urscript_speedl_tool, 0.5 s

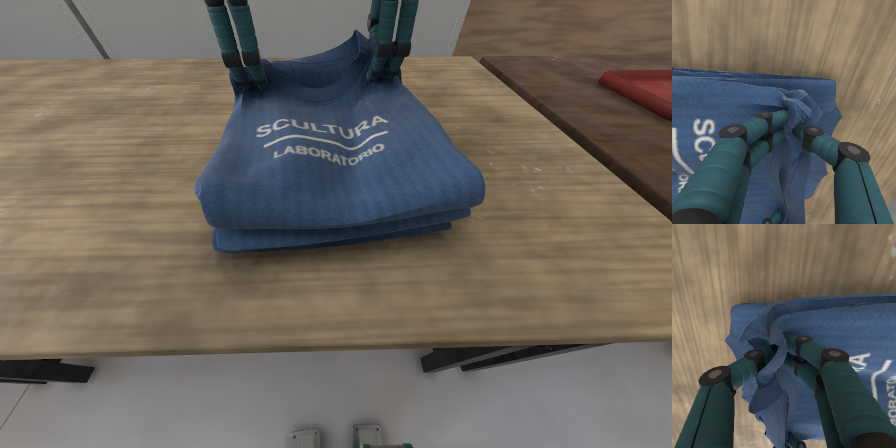R 65 120 384, -2 100 10, 17 10 -98, 1, tips 0 -17 145, 12 2 145, -12 1 147. L -116 121 353, -1 100 9, -17 -9 98, 1, tips 0 16 143, 12 -2 145, -12 -2 146. Base. Head -4 52. Camera 218, 0 79 62, 100 0 0

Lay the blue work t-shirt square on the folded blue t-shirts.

speedl(in_tool([0.000, -0.016, 0.024, -0.05, 0.01, 0.00]), a=5) # right
rq_move(255) # right
set_thumb([0.000, 0.000, 0.000]) # right
set_index([0.000, 0.000, 0.000]) # right
set_middle([0.000, 0.000, 0.000]) # right
speedl(in_tool([0.000, 0.017, 0.022, 0.04, 0.00, 0.00]), a=5) # left
rq_move(255) # left
set_thumb([0.000, 0.000, 0.000]) # left
set_index([0.000, 0.000, 0.000]) # left
set_middle([0.000, 0.000, 0.000]) # left
set_base([0.000, 0.000, 0.000])
set_head([0.00, 0.00])
